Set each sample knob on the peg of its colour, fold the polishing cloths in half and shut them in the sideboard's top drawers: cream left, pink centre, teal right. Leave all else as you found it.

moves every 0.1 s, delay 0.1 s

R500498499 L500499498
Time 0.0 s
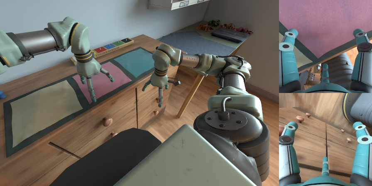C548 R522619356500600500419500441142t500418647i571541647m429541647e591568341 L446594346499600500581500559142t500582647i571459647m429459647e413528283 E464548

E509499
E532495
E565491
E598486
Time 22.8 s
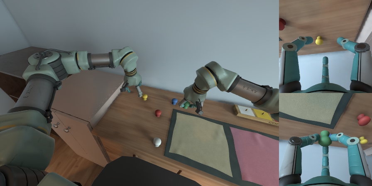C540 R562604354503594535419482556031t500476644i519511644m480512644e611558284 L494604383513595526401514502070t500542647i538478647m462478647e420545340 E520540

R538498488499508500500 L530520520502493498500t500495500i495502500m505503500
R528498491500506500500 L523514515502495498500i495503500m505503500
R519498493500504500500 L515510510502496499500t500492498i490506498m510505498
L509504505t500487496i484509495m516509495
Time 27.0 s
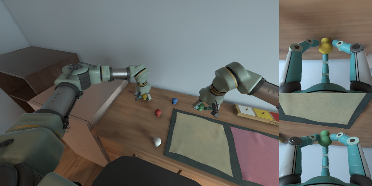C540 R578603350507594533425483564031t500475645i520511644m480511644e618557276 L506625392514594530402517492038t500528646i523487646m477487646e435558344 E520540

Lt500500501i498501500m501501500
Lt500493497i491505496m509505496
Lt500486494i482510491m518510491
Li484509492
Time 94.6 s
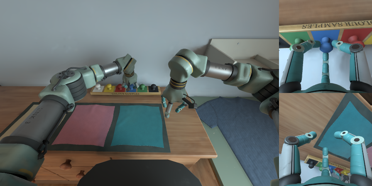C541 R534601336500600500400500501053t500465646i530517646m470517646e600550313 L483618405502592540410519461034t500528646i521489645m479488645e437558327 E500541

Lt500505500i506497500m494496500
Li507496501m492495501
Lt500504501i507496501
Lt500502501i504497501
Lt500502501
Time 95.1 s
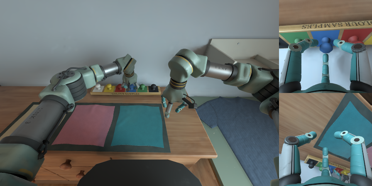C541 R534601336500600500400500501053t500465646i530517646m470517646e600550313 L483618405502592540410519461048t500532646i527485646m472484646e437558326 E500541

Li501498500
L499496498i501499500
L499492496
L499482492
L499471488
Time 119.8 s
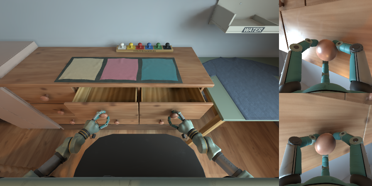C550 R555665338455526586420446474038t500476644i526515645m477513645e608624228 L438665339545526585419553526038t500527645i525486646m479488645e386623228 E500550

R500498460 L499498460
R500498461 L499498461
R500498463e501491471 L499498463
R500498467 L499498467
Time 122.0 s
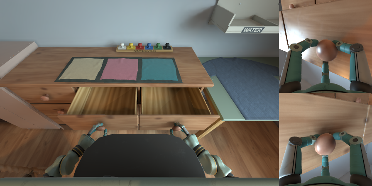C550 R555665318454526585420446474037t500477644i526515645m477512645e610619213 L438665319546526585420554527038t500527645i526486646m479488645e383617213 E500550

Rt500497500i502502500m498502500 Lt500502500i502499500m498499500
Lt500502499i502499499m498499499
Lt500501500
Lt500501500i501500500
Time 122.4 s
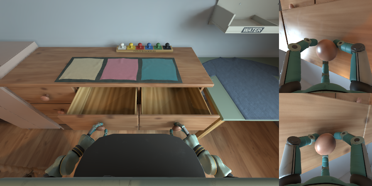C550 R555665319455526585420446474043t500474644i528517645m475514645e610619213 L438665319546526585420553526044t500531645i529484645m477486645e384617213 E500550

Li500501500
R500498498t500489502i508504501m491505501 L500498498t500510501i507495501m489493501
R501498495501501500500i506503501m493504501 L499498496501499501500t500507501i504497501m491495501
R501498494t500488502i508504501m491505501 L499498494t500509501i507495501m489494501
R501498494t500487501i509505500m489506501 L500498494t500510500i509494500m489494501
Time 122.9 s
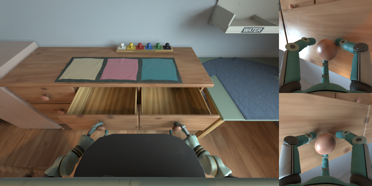C550 R555665318455526586420446474058t500464646i534520646m469518646e609619212 L438665318545526585419553526059t500538646i533482646m468482646e384617212 E500550

R501497493i507504500 L500498492i508495500
R501497490m494504500 L499498489
R504495482 L495495482
R508490473t500501500i499500500m501500500 L490490472t500499500i499500500m501500500
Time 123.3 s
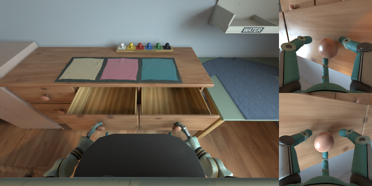C550 R555665315456526586420446475078t500453646i541524646m459523647e609618210 L437665316545526586419553526078t500547646i541477646m459477647e385617210 E500550

R516481472497500498500t500503500i496498500m504498500 L484480472497500502500t500497500i496502500m504502500
R522469479492500495500t500508499i490494499m511494499 L478468479491500506500t500491499i488507498m512507498
R528458491487500492500t500502500i498498500m503499500 L473455491486501509500t500498500i497502500m503502500
R530450500484499490500t500509499i490494498m510494498e511476482 L470448500483502510500t500491499i490506498m510506498e486471484
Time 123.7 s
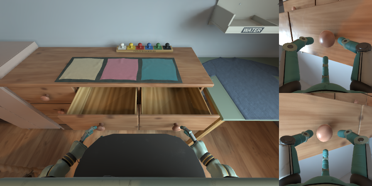C550 R560659308457531585418448477066t500458646i535521646m465520646e612611203 L432658309543532584417551523065t500542646i534480646m466480646e381609203 E500550

R532446506483499489500t500500501i501501501m498501501e519475497 L468444506483502511500t500500501i502499501m498499501e476470500
R532444510482499489500t500500501i500500501m499500501e531471514 L468444511482502511500i501500501m499500501e466466518
R528446516482500489500t500499501e539470533 L472446518482501512500t500501501m497498501e459464537
R522449522481500489500t500501500i499500500m501500500e545467554 L478449525481501512500i500500501m501500500
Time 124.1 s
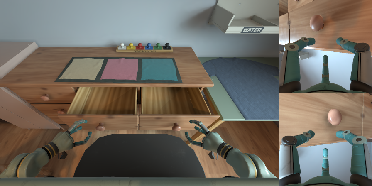C550 R571642310460551576412454485064t500459647i534520647m466520647e618603200 L422641310540553575412545516063t500541647i534481646m466481647e375599201 E500550

R515455529482500489500t500503499i496498499m504498499e545465572 L486455531481501512500t500497499i496502499m504502499
R508462533482500489500t500508498i490494497m510494497e543460585 L492461536482502512500t500491498i488506497m512507497
R504468534484500490500t500504499i496497499m504497499e537453587 L497467536483502511500t500497500i497501500m502502500e465441590
R502475529486500491500t500500501i501501501m498501501e527457575 L498474530486501509500i502499501m498499501
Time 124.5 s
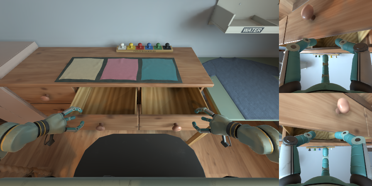C550 R575629319467570563408463493051t500465646i528517645m472516645e632592220 L418628320534572561407536510049t500535645i528484645m473484645e360586222 E500550

R503480522489500493500t500498501 L497480523489500508500
R502483517491500494500i503502501m497502501 L497483518492499506500
R501484516492500495500 L498485517493500505500
R500485518492500495500t500501500i499499500m501499500 L501485518493500505500t500499500i499501500m501501500
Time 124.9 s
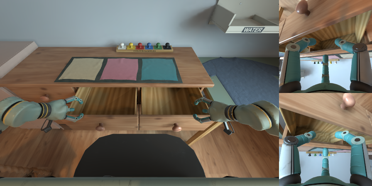C550 R575623326473580554405470498057t500463647i531518647m469518647e639581240 L417622327527582551404528506056t500536646i531482647m469482647e354573242 E500550

R496485523491500495500t500504499i494496499m506497499 L506485524492501505500i499500500m501500500e517532547
R492484528490499494500t500501500i499499500m501499500 L511484529491501506500
R487483533490499494500t500505499i495497499m505497499 L517483534490502506500i499501500m501501500
R479483539489499494500t500499501i502501501m498501501 L526484540489502506500i499500500m500501500
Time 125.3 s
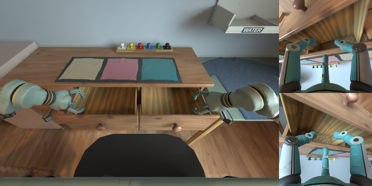C550 R575619334478587545403475501051t500466646i528516646m471516646e636583255 L418618335522587543403523504054t500535646i531482647m470482647e358581256 E500550

R471484544489499494500t500499500m499501500 L534484544490502506500t500499500i499501500m501501500
R463485547490499493500 L541486547490501507500
R459486548490499493500t500500501i501500500e456483582 L544487548490501507500i499501500m501500500e547485582
R457487548490499493500t500501500e455471576 L545488549490501507500e547472577
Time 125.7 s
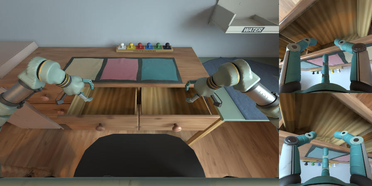C550 R566615347484593534402482502052t500465646i530517647m471517646e626586279 L429615349517593532401517503052t500534646i530483647m471483646e369585281 E500550

R458487548490500493500t500501500i498499499e454463570 L544488549491501507500t500499500i499501500m501500500e548463570
R458488548490500493500i499500500e450459564 L544489548491501507500i499500500e552462564
R458488548491500494500t500501500i498499500m501500500e444463558 L544489548491501507500i499500500e557461558
R458489548491500494500t500504499i495497499m505497499e439462553 L544489548491501507500e564464553
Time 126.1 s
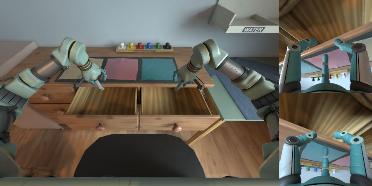C550 R552612363491597522401490503051t500466646i529516647m471517646e611575303 L443612364510597520401510503050t500534646i529484646m471483646e385575304 E500550

R459489547491500494500t500501500i499500500m499500500e434463548 L544489549491501506500i499501500m501501500
R460489546491500494500i501501500m500500501e427465544 L543490547491500506500t500496499i495503498m505503498
R461489545491500494500m499500501e421470537 L542491545491500506500t500499500i499500500m501500500
R465490540492500494500 L537491540492500506500t500496499i496502499m504502499
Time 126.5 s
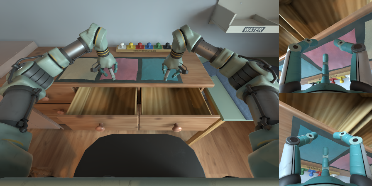C550 R539610378498599511400497504048t500468646i527516646m471517647e591563318 L457610380503600509400503503045t500532646i526485646m474485646e406564320 E500550

R470491535493499495500 L533492535494501505500t500501501i502499501m498499501
R476493527495500496500 L526493527495501504500
R482494520496500497500 L520494519
R488496511 L513495511499500502500
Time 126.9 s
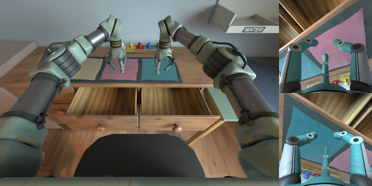C550 R529608389503600502400503503049t500468646i528516646m472516647e567555327 L467608391498600500400498504046t500532647i527484646m473484646e432555327 E500550

R494497505
hold
hold
L500499497500500500500
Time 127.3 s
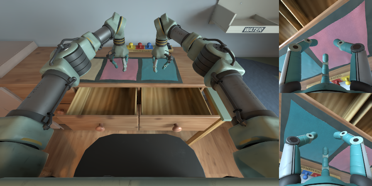C550 R527607392504600500400504503049t500468646i528516646m472516647e557553328 L470607394496600500400496504047t500532647i527484646m473484646e442553328 E500550

hold
hold
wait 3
R500498496 L499498496
R500498495 L499498495
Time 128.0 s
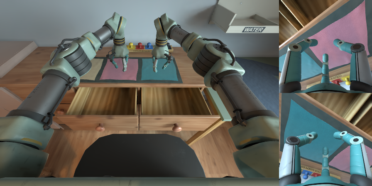C550 R527607392504600501400504503049t500468646i528516646m472516647e557553328 L470607394496600500400496504047t500532647i527484646m473484646e443553328 E500550

hold
hold
R500499497
hold
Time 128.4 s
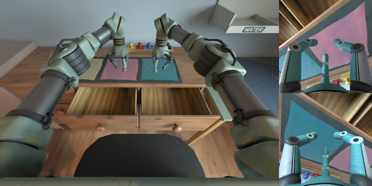C550 R527607392504600501400504504049t500468646i528516646m472516647e558553328 L470607393496600500400496504047t500532647i527484646m473484646e442553328 E500550

hold
B502497500
B507489500
B515477500
B523465500
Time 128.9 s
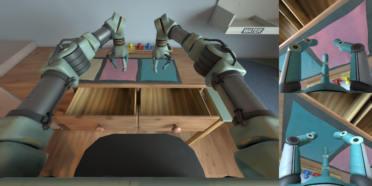C550 R528607392505600501400505503049t500468646i528516646m472516647e559553328 L470607394497600500400497504047t500532647i527484646m473484646e443553329 E500550

B529456499
B531452499
B531452499
B528457500
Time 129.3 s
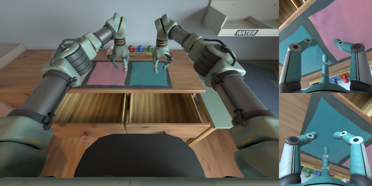C551 R527608392504600500400504504049t500468646i528516646m472516647e555553326 L470607393496600499400496504047t500532647i527484646m473484646e440553326 E500550

B522466500
B514478500
B506490500
L495498494
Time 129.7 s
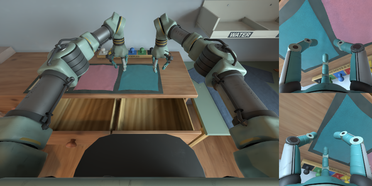C551 R526608391504600500400504504049t500468646i528516646m472516647e556553326 L468607393496600499400496504047t500532647i527484646m473484646e438553327 E500550

hold
L499499496
hold
hold
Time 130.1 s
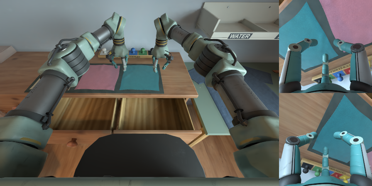C550 R527607392504600501400504503049t500468646i528516646m472516647e560553328 L470607393497600500400497504047t500532647i527484646m473484646e442553329 E500550

hold
hold
hold
R499500497 L499500497
